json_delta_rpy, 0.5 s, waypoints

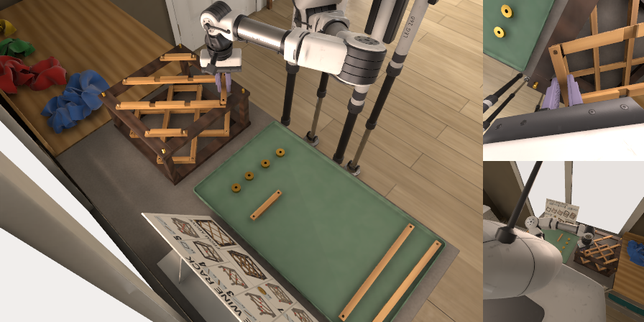R 558 -71 180, 4 4 -100, 71 -70 0, 15. Base. Camera 1024 527 934, -35 -41 -84, -72 70 -4

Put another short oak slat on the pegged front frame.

{"arm": {"position": {"x": 0.3, "y": -0.6, "z": 16.6}, "rotation": {"roll": 0.2, "pitch": 0.3, "yaw": -0.1}, "grip": 0.00}}
